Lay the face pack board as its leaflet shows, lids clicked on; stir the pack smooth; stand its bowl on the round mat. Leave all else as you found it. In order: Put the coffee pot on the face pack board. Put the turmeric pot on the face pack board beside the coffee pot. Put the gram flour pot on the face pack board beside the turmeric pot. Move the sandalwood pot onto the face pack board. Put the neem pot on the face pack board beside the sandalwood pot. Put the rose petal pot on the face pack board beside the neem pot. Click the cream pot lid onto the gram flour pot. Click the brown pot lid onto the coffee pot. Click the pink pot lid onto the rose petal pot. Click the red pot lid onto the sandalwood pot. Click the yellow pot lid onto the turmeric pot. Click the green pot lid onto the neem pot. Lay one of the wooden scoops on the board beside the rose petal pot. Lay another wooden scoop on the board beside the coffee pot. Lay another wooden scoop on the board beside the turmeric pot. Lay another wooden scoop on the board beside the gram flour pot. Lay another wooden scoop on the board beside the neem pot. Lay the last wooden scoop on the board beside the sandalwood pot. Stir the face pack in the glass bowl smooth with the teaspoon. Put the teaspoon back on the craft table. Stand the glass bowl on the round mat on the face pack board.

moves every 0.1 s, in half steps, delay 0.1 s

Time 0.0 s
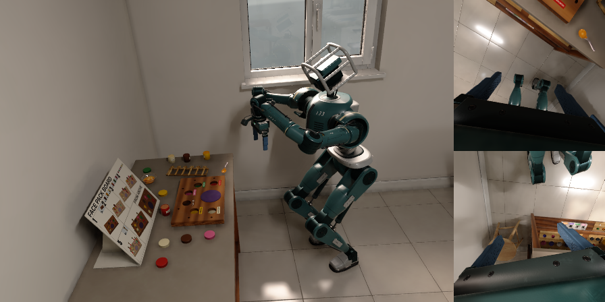C529 R529722722501600499530499405110e539700788 L524702628500600500469500595110e573680583

hold
R500496500 L500496500
R500484500e500484500 L500484500e500484500
R500470500e500468500 L500468500e500468500
R500456500e500458500 L500456500e500456500
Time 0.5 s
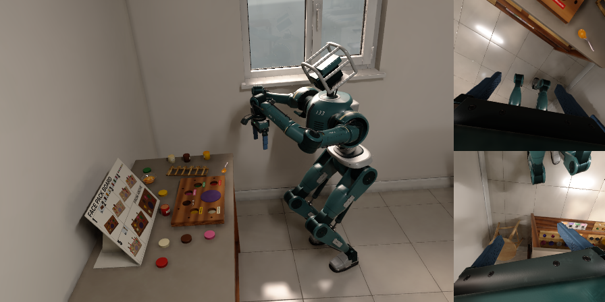C529 R529720722501600499530499405110e538699788 L524700628500600500469500595110e573679583

R500448500e497452497 L500448500e499452501
R500444500e497450497 L500444500e500448503
R500454500e499456499 L500452500e499456501
R500458500e500458500 L500458500e500458500
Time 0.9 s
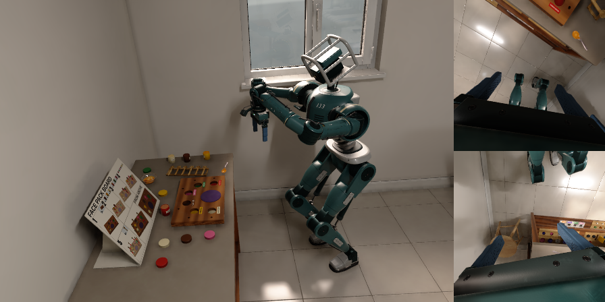C529 R529709722501600499530499405110e538689788 L524689628500600500469500595110e573669583

R500458500e500458500 L500460500e500458500
R500458500e500460500 L500460500e500460500
R500460500e500460500 L500460500e500460500
R500462500e501458501 L500462500e500460500
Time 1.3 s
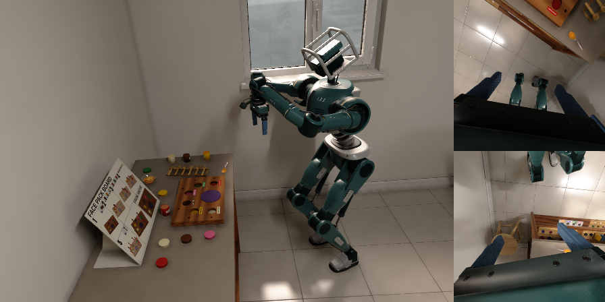C529 R529700722501600499530499405110e538681788 L524680628500600500469500595110e573661583

R500464500e501460501 L500462500e501462499
R500466500e501462501 L500466500e500464497
R500474500e503466503 L500474500e501468496
R500488500 L500488500
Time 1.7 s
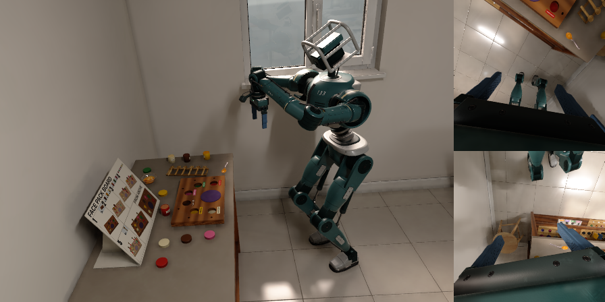C529 R529693722501600499530499405110e538672788 L524673628500600500469500595110e573652583

R500498500
hold
hold
hold
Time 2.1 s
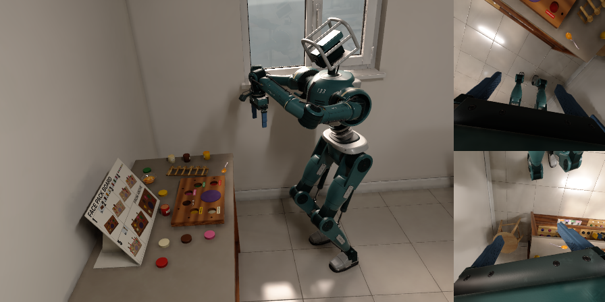C529 R529692722501600499530499405110e539670788 L524672628500600500469500595110e573650583

hold
B500500503
B500500507
B501500513
B501500518
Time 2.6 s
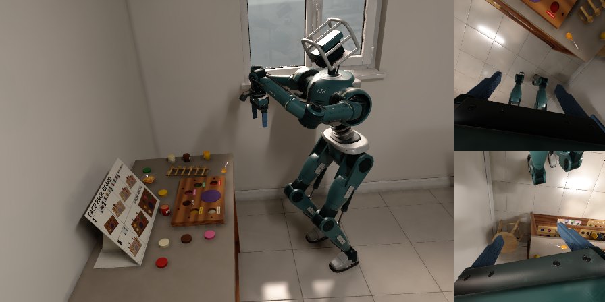C529 R528692721501600499531499405110e538670787 L524672628500600500469500595110e574650582

B501499523
B501499528
B502499534
B502499539
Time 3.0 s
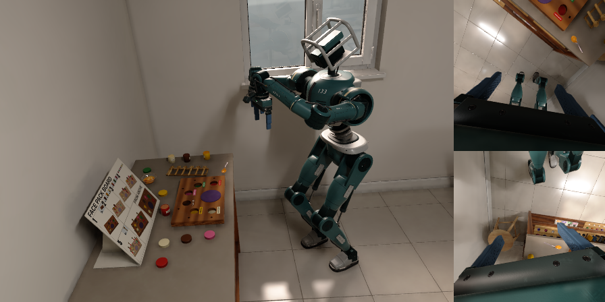C529 R526692715501600499537499407110e531670782 L528672621500600500463500593110e580650579

B502499543
B502499548
B502499553
B503499557
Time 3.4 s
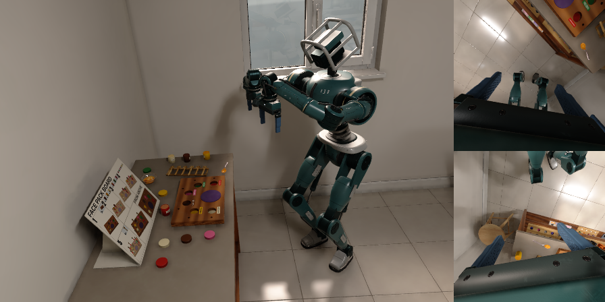C529 R523692702501600500548499412110e519670769 L536672610500600500451500587110e593650574

B503499561
B503499564
B503499569
B504499572
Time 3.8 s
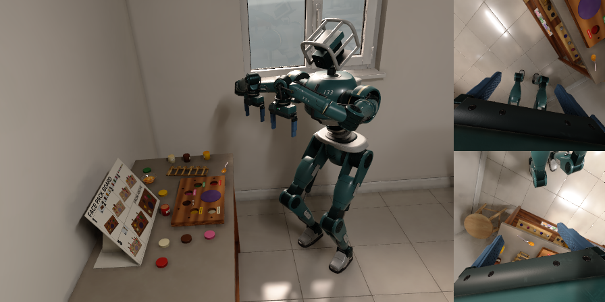C529 R520692684501600500562499422110e506670749 L550672595500600500437500578110e612650570

B504499575
B504498579
B504498581
B504498583
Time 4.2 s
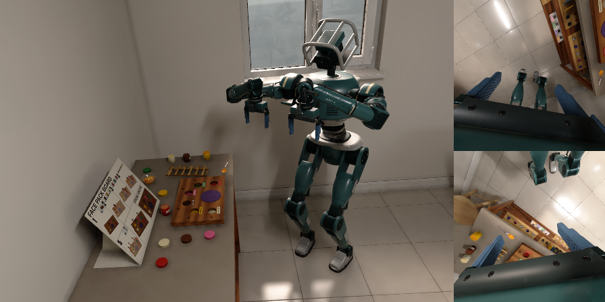C529 R522692661501600500578499437110e494670721 L570672580500600500422500562110e637650569

B504499585
B504499587
B504499589
B504498590
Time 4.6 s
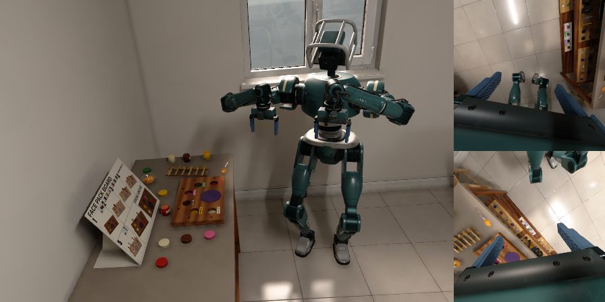C529 R530692636501600500591499458110e488670688 L596672569500600500409500541110e663650575

B504498590
B504498591
B505499591
B505499590
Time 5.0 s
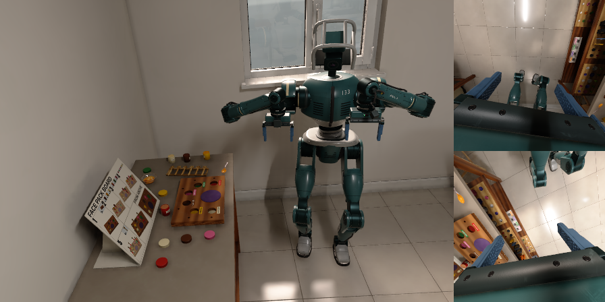C529 R545692613501600501599499483110e491670652 L626672565500600500401500516110e689650588

B504498590
B504498589
B504498589
B504499587
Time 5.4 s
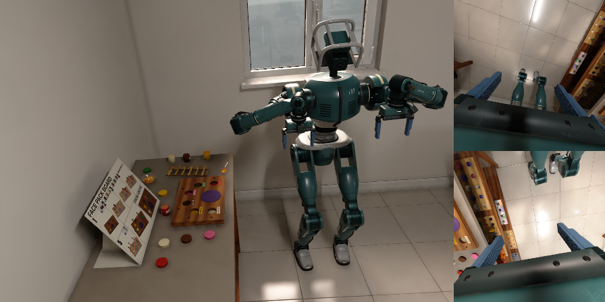C529 R565692594501600501600499509110e503670618 L656672569500600500400500490110e711650608

B504499586
B504498583
B504498581
B504498578
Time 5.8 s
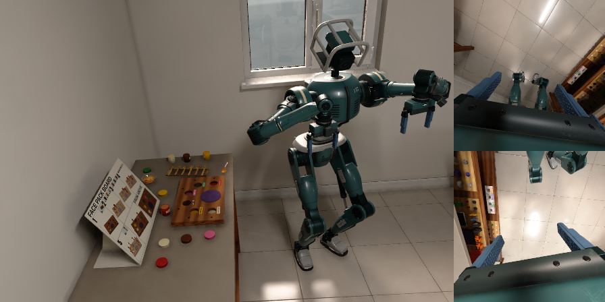C529 R589692582501600501594499533110e522670589 L683672580500600500406500466110e727650631

B504499575
B503499572
B503499568
B503499564
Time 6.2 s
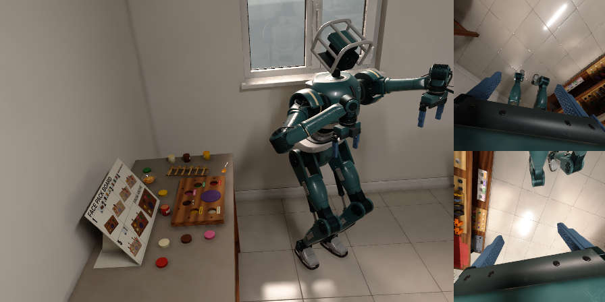C529 R611692576500600501585499553110e545670569 L703672594500600500415500447110e735650654

B503499560
B503499557
B503499553
B502499548
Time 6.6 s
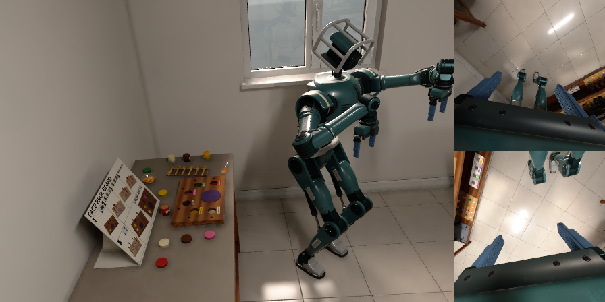C529 R630692575500600501574499567110e566670556 L717672609500600500426500432110e738650673

B502499542
B502499538
B502499532
B501499528
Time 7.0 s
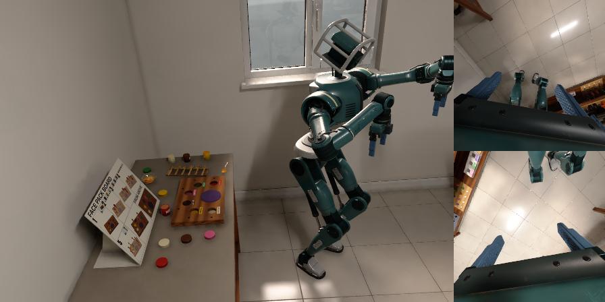C529 R644692576500600501565499576110e582670549 L726672621500600500435500424110e738650687

B501500523
B500500517
B500500511
B500500506
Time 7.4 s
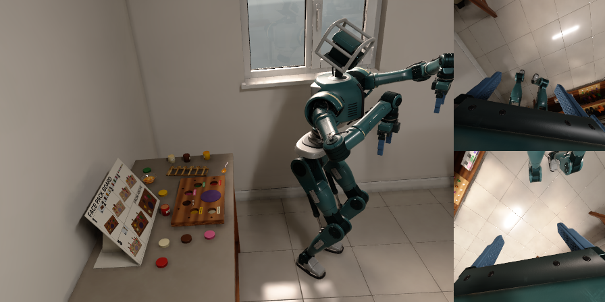C529 R651692577500600501560499580110e591670546 L730672628500600500441500419110e738650695

B500500503
B500500505
B500500510
B499500516
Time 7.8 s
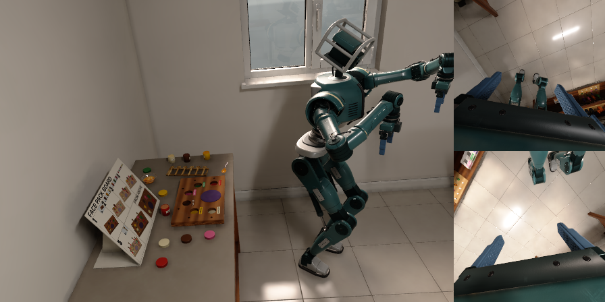C529 R652692578500600501558499581110e593670546 L730672630500600500442500418110e737650697

B498499521
B498499526
B498500531
B497500536
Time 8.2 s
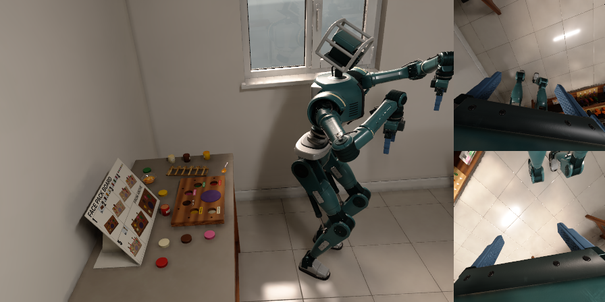C529 R657692580500600501554499584110e600670545 L732672636500600500447500415110e735650703

B497500542
B496499546
B496499551
B496499555
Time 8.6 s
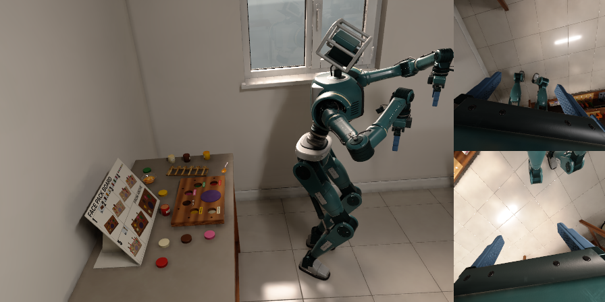C529 R667692585500600501544499590110e615670544 L735672650500600500457500410110e730650717

B496499560
B495499564
B495499567
B495499570
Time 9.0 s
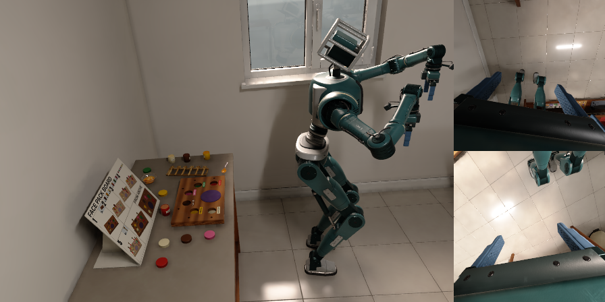C529 R680692595499600501528499596110e636670546 L736672671500600500473500404110e720650736

B495499574
B494499578
B494499580
B493499582
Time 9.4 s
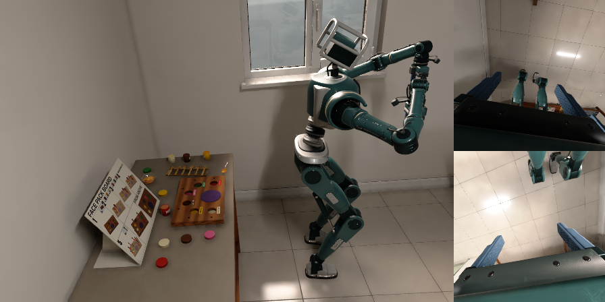C529 R694692611499600501507499600110e661670553 L733672696500600500494500400110e704650757

B494499584
B494498586
B494498588
B493499589
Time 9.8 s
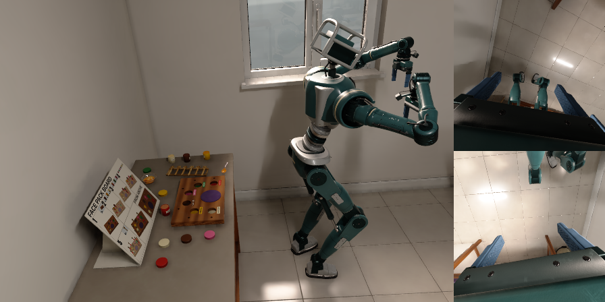C529 R706692631499600501483499598110e687670567 L723672724500600500518500402110e680650775

B493499590
B493499591
B493498590
B493498590
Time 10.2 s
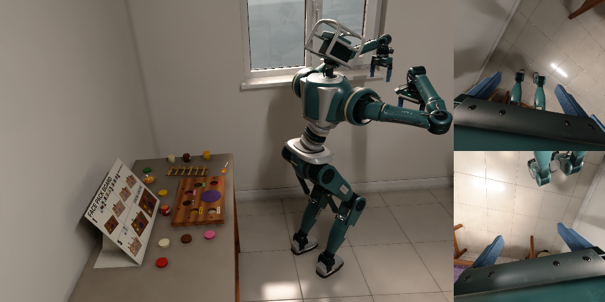C529 R712692656499600500458499591110e711670589 L704672750500600500543500410110e649650788

B493498590
B493499590
B494499589
B494499587
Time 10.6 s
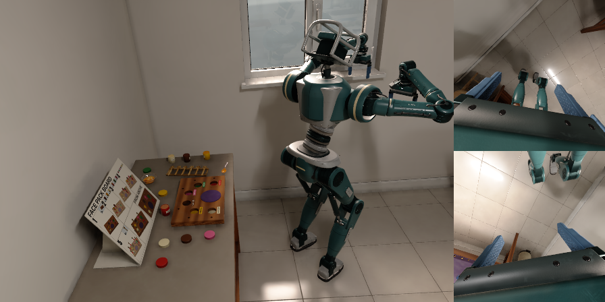C529 R711692681499600500436499577110e728670616 L680672770500600500565500424110e617650793

B494499585
B493499584
B494498581
B494498579
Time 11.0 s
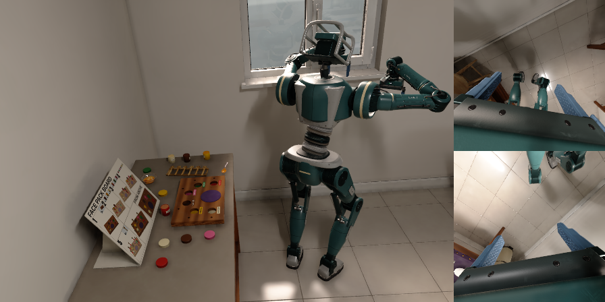C529 R705692705499600500419499559110e737670646 L653672783500600500581500442110e586650790

B494499576
B494499573
B495499569
B496499565
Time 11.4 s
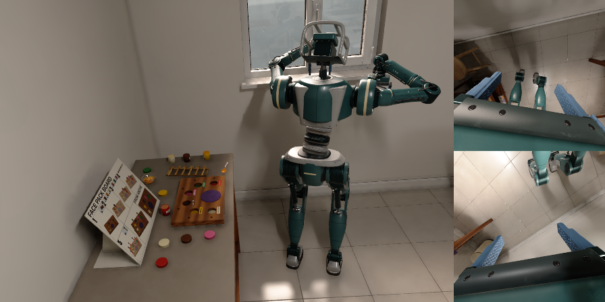C529 R695692723499600500408499539110e738670673 L627672788500600500592500461110e560650780

B496499562
B496499558
B496500553
B496500548
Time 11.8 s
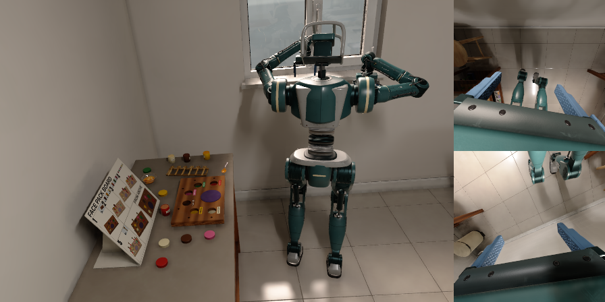C529 R683692737499600499402499522110e736670695 L605672788500600500598500479110e540650769

B496500543
B497499539
B498499535
B498499529
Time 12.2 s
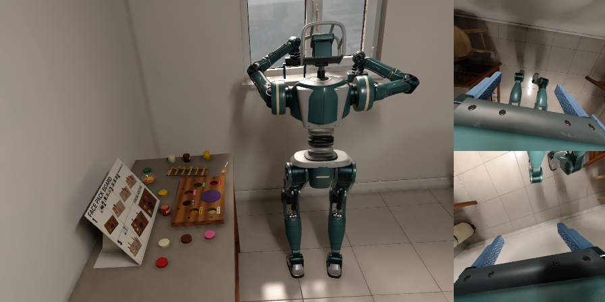C529 R674692745499600499400499509110e731670711 L589672786500600500600500491110e528650758

B498500523
B498500518
B499500513
B500500508
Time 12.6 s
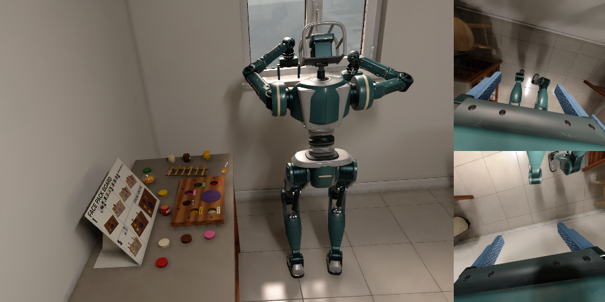C529 R668692749499600499400499502110e728670719 L581672784500600500600500499110e522650752

hold
B500500504
B500501509
B501501515
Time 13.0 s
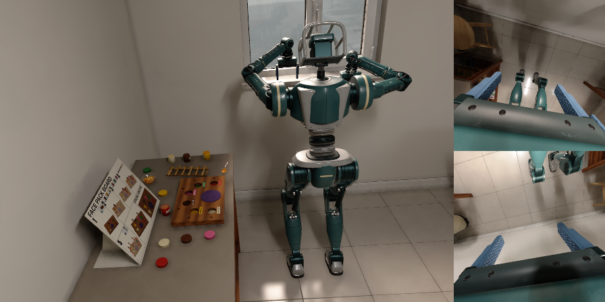C529 R667692750499600499400499500110e727670721 L579672783500600500600500500110e520650750

B501502520
B502502525
B502503531
B502503536
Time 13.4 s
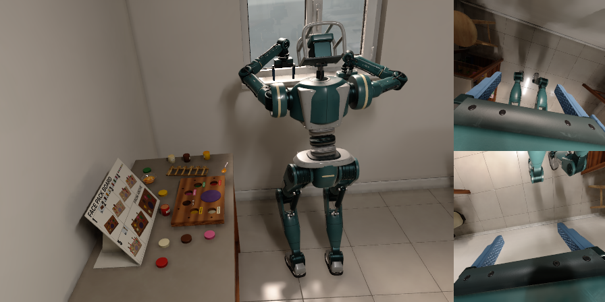C529 R661692754499600499400499495110e723670728 L572672782499600500600501506110e515650746

B502503541
B503504545
B503504550
B503505554
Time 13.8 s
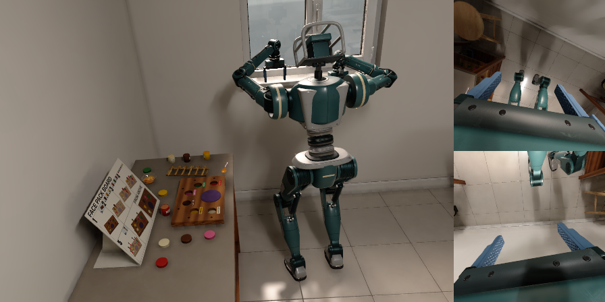C529 R650692761499600499401499484110e714670742 L558672779500600500599500517110e505650736

B504505559
B504505563
B504505567
B504506570
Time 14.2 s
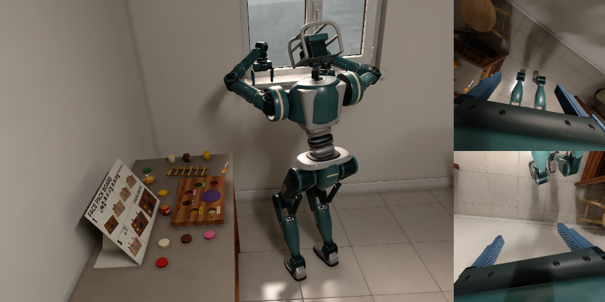C529 R631692769499600499405499467110e697670760 L537672771500600500594500533110e493650720

B505507573
B505507577
B505507580
B504507582
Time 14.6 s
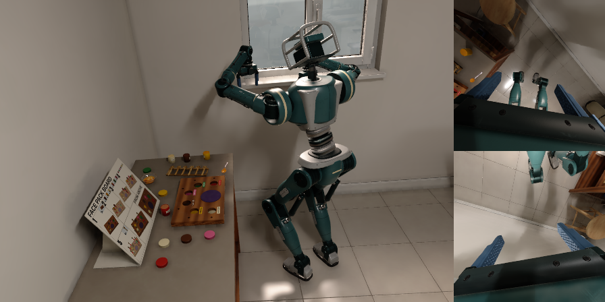C529 R606692774500600499414499448110e673670780 L514672756500600500585500552110e481650697

B505507584
B505507586
B505507587
B505508588
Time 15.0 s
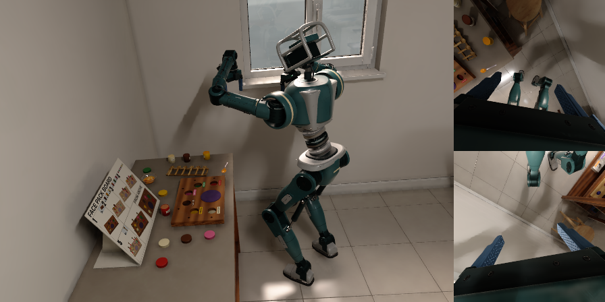C529 R577692773500600499429499429110e640670795 L492672734500600500570500571110e474650669

B505508590
B505508591
B505508591
B506508590
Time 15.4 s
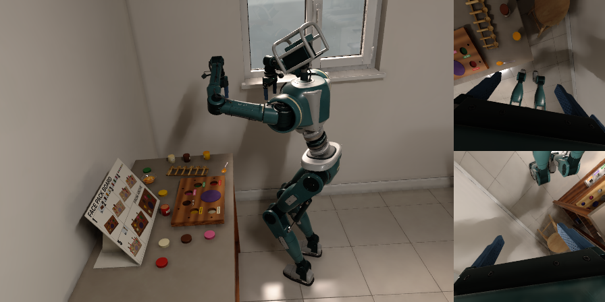C529 R548692764500600499450499413110e603670802 L475672705500600500549500587110e475650637

B506508591
B505508591
B505507589
B505507586
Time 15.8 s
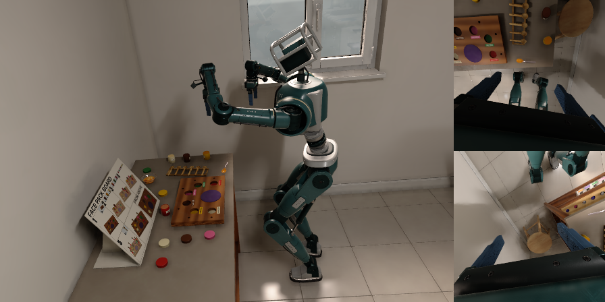C529 R520692748501600499474499403110e564670799 L466672672500600500525500597110e483650607

B505507585
B505507583
B505507581
B505507579
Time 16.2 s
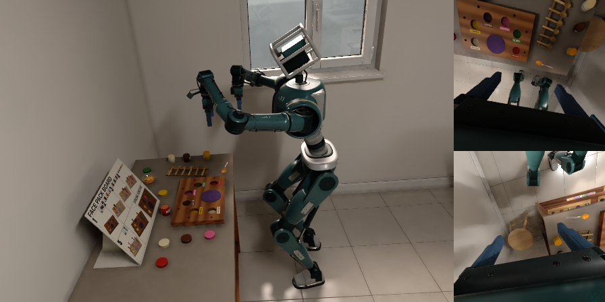C529 R500692727501600499499499400110e530670787 L466672640500600500501500600110e499650581

B505507575
B504506573
B504506569
B504506565
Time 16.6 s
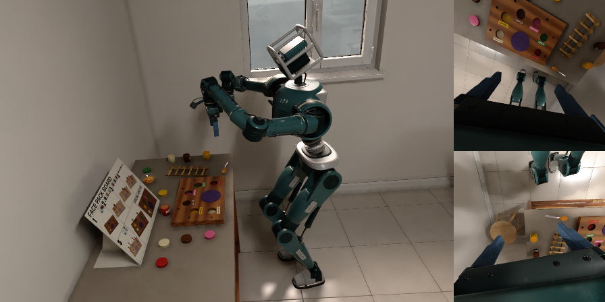C529 R486692705501600499521499402110e502670769 L472672612500600500479500598110e517650562

B504505562
B503505558
B503504553
B503504547
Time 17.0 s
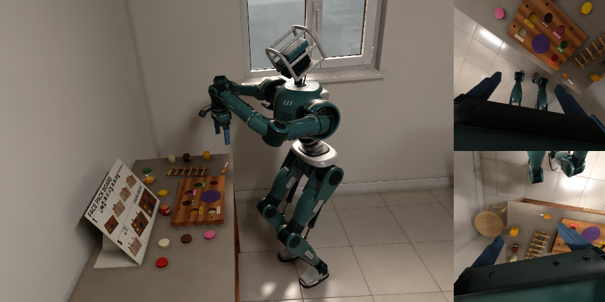C529 R479692684501600500538499408110e483670751 L482672590500600500461500592110e535650549

B503503543
B503503539
B502503534
B502503528
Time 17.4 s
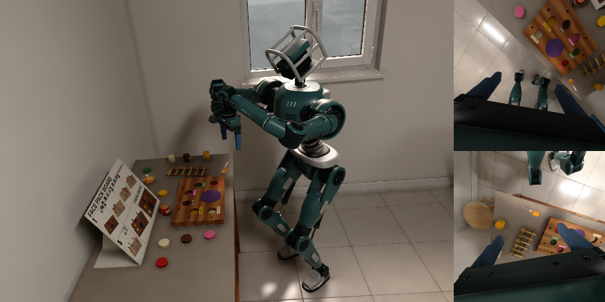C529 R476692669501600500550499413110e472670736 L491672576500600500450500586110e549650542

B501502523
B501501518
B501501512
B501501507
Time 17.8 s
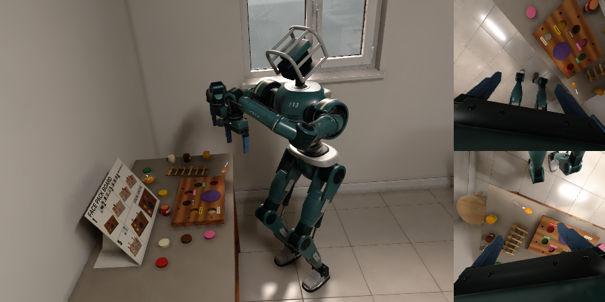C529 R475692661501600500556499417110e466670727 L497672569500600500444500583110e557650539

B504500502
B514499500
B526498499
B532498500
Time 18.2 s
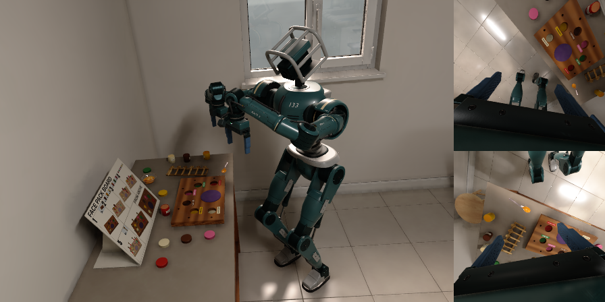C529 R474692659501600499557499418110e464670724 L497672567500600499443500582110e557650538

B526498500
hold
hold
hold
